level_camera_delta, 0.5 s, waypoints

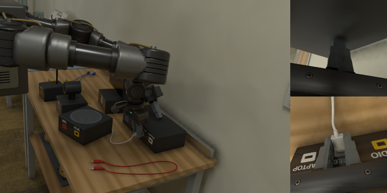R 38 591 1040, 15 98 9, -53 0 85, 19. L 124 544 1132, 47 82 -34, 59 0 80, 0. Base. Camera 635, 4 38 92, 99 -12 0

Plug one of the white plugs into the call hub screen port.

R504502503500501500481 L500505500500500501501 B500500500
